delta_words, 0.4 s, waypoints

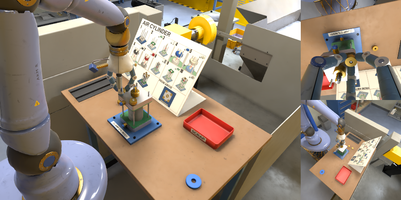R -91 481 639, 0 100 0, -1 0 100, 21, tips 0 -18 146, 16 9 145, -16 10 145. Base. Camera 646, 2 64 77, 100 -3 0

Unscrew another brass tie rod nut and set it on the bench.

R right 1 up 1 ccw 42 close 15t500518490i478487486m521487486 B500500500
